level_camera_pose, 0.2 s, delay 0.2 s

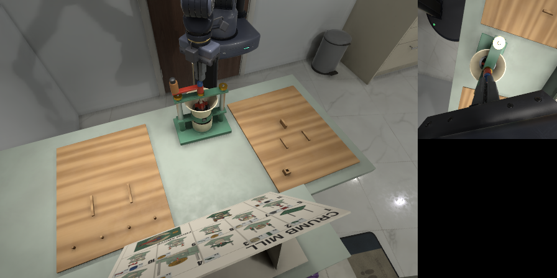R -26 479 582, 0 100 0, 81 0 -58, 4. Base. Camera 1582, 0 82 58, 100 0 0
R494620395500600500581500442004 B500500500

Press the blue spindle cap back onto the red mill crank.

R494621395500600500581500442030
